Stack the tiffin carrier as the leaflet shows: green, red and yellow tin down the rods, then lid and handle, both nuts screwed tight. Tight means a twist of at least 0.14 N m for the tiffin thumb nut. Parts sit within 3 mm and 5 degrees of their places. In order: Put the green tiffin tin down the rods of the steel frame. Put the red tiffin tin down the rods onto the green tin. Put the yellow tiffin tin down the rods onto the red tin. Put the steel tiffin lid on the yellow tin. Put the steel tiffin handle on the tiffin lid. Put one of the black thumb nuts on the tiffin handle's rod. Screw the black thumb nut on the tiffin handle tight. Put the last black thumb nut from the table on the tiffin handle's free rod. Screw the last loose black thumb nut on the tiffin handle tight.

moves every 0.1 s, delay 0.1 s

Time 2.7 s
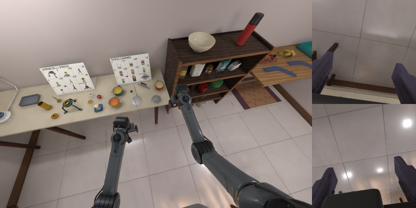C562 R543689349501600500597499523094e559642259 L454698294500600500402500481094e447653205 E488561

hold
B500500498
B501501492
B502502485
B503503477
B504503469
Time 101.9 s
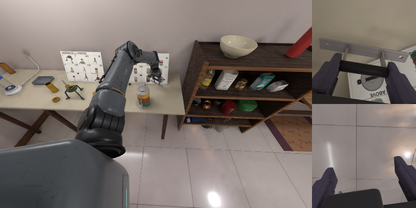C552 R617688184500600499519499402094e526644171 L504665448514598515426500567069e469561370 E580552

R500480500e500479500 L500480500e500480500
R500480500e500479500 L500479500e500479500
R500480501e500479500 L500478501e500479500
R500480501e500479500 L500480501e500479500
R500479500e500479500 L500479500e500479500
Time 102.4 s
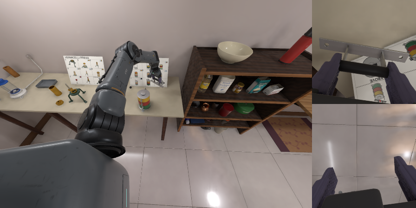C552 R620688185500600499519499402094e529644172 L508665449514598515426500567069e473562371 E580552

R500480499e500479500 L500480500e500479500
R500485500e500479500 L501484500e501482500
R500492501e500486500 L500491500e501489500
hold
hold
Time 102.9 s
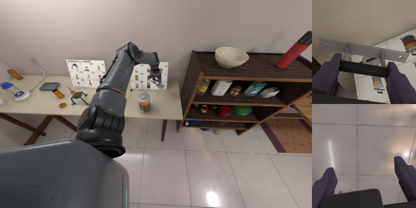C552 R618692183500600499518499402094e526645171 L507669447514598515426500568069e472564370 E580552

hold
hold
hold
L497493496500501500500
L493488491500504500500
L491489487500507500500e480481498
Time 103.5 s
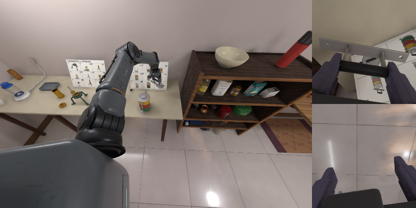C553 R618692183500600499518499402094e526645171 L506668446514598515427500568069e470562370 E580552

L490492484500509500500e483479497
L489492482500510500500
L486492479500513500500
L485492478500516500500
L485493478499517500500
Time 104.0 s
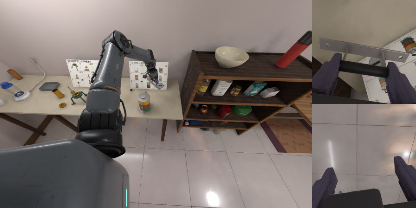C553 R617692183500600499518499402094e526645171 L500663437517598513441499580069e460551368 E580552

L486494479499517500500
L487494481500517500500
L487494481500517500500
L488494480500517500500
L488495479500517500500
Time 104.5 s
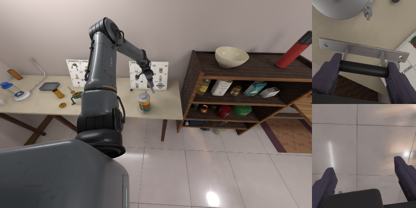C552 R617692183500600499518499402094e526645171 L492660426520598507470500595069e455540364 E580552

L487496480500517500500
L486497480499517500500
L485497478499517500500
L485498477500516500500
L485499476500515500500
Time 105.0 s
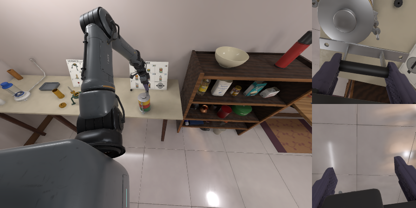C552 R617692183500600499518499402094e526645171 L484658414521598500502500600069e453532360 E580552

L486500478500513500500
L488504482500509500500
L492506488500506500500
L496504494
hold
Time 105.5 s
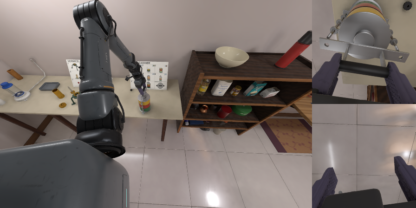C552 R617692183500600499518499402094e526645171 L477659404521598496523499597069e452528358 E580552

R500500500
hold
hold
L499501501
L498503502
L498503502
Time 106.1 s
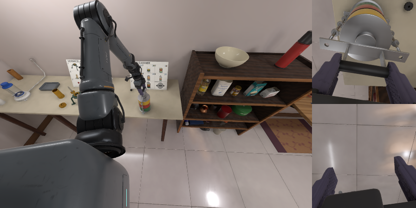C552 R617692183500600499518499402094e526645171 L477660404521598496523499597069e452528358 E580552

L499503501
L499503500
L500503500
L500503501
L500503501
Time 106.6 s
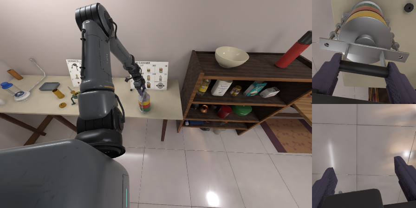C552 R617692183500600499518499402094e526645171 L476662404521598496523499597069e452530359 E580552

L500503500
L500503501
hold
hold
hold
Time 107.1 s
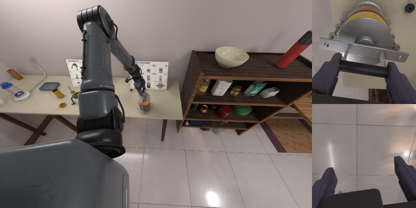C553 R617692183500600499518499402094e526645171 L476664404521598495523500597069e452531359 E580552

L500502501
L500504501
L500504501
L500502501
L500502501
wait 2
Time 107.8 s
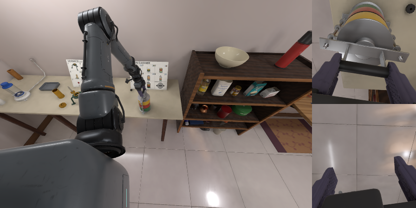C553 R617692183500600499518499402094e526645171 L476665404521598495523500597069e452532360 E580552

L500502501500500501520
hold
hold
hold
hold
hold
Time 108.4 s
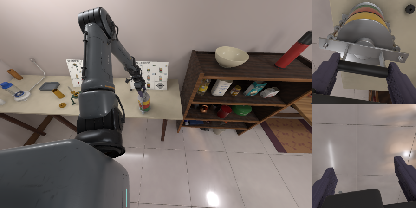C553 R617692183500600499518499402094e526645171 L476666404520598495523500597081e452532360 E580552

hold
hold
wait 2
L498493500
L497485501
L495479509
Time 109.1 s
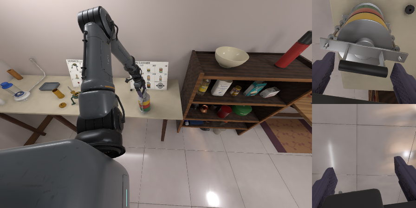C553 R617692183500600499518499402094e526645171 L476664404520598495523500597089e452532360 E580552

L493480518500500501460
L490490529501500504460
L489502538501500505460e512518512
L490513542501500506500
L490520541502500507460
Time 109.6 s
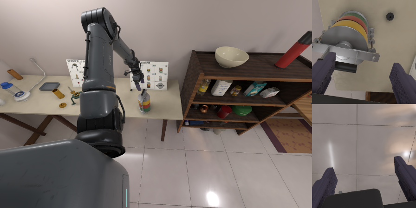C552 R617692183500600499518499402094e526645171 L471659419515599496523501597079e454532360 E580552

L491526536502500507466
L492531531502499507500
L494534522502499506500
L496533514502500505500
L497528508
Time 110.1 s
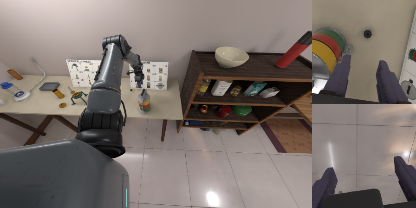C552 R617692183500600499518499402094e526645171 L467674435503600498523501597038e460554369 E580552

L498521504501500502500
L500511502
hold
L501500501501500500500
L500500500
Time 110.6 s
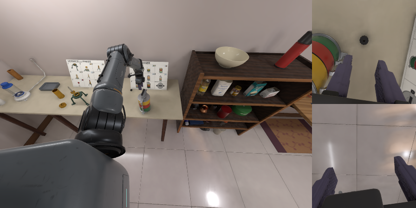C552 R617692183500600499518499402094e526645171 L466682437500600499523501597038e461564370 E580552

hold
hold
hold
R500504500e500504500 L500504500e502503500
R500511500e500511500 L500510500e502510500
R500517500e500518500 L499517499e500518500
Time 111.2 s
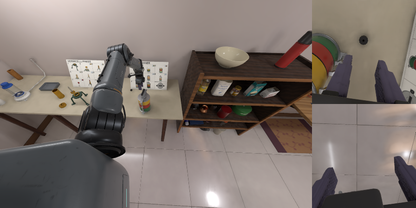C552 R618692183500600499518499402094e526646171 L466682437500600500523500597038e461564370 E580552

R500523500e500521500 L500523500e499523500
R500527500e499522500 L500528500e500528501
R500524500e499521500 L500525500e500525500
R500520499e500520500 L500520500e500521500
R500519500e500520500 L501518501e500519500
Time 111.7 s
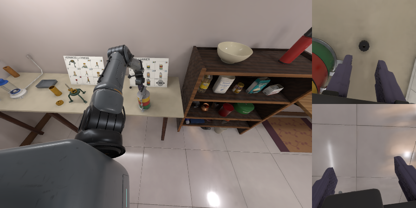C552 R620694185500600499519499402094e529645173 L467684438500600500522500597038e463566372 E580552

R500520500e500520500 L500520501e500521500
R500519500e500520500 L500520500e501520500
R500520500e500520500 L500520499e500520500
R500519500e500520500 L500519500e500519500
R500518500e500520500 L500518500e500518500
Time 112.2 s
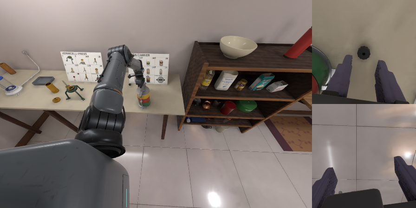C552 R617694184500600499519499402094e526645171 L463684437500600500522500598038e459565371 E580552

R500514500e501520500 L500514500e501514500
R500507500e501513500 L500507500
hold
hold
L500501500
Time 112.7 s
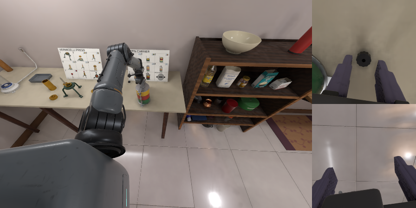C552 R614690184500600499518499402094e523644172 L463680438500600500523500597038e458562371 E580552

hold
R500501500
L500503500
L499507499
L499511499
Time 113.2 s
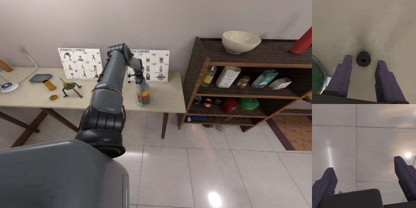C552 R615689184500600499518499402094e523643172 L464679439500600500523500597038e459561372 E580552

L499513499
L499510500
L500507500
L500504501
hold
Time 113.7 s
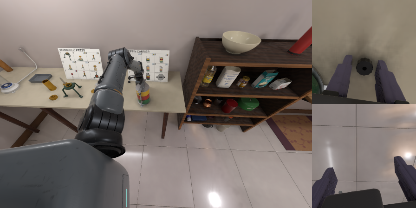C552 R615689184500600499518499402094e523643172 L464685438500600500523500597038e458566372 E580552

hold
L500500500500500500462
hold
hold
hold
hold
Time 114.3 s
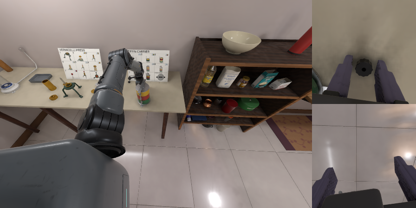C552 R615689184500600499518499402094e523643172 L464685439500600500523500597030e458567372 E580552

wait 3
R500499500
R500495500e500495500 L500495500e500495500
R500488500e500488500 L500488500e500488500
R500482500e500482500 L501481500e500481500
R500477500e500480500 L500476500e500476500
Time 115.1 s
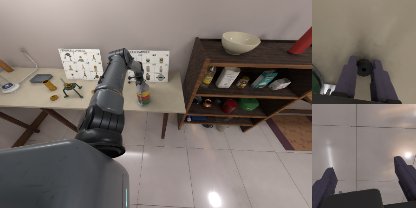C552 R614690184500600499518499402094e523643172 L462686438500600500523500597025e457568372 E580552

R500475500e500479500 L499474499e500474500
R500478500e500479500 L500478499e500477500
R500479500e500479500 L500479500e500479500
R500479500e500479500 L500480500e500480500
R500479500e500479500 L500479500e500480500
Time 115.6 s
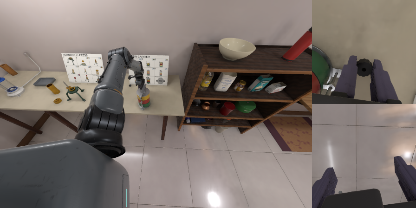C552 R618687186500600499519499402094e527642173 L464683439500600500522500598025e459565372 E580552

R500480500e500479500 L499479500e500480500
R500480500e500479500 L499479500e500479500
R500480500e500479500 L500480500e500480500
R500482500e500479500 L501482500e500482500
R501488500e500482501 L500488500e500488500
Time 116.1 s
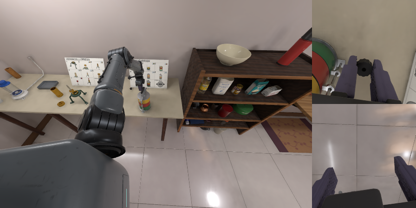C552 R616689186500600499520499402094e526644173 L462685438500600500522500598025e457567372 E580552

Re500491501
hold
hold
hold
R500499500
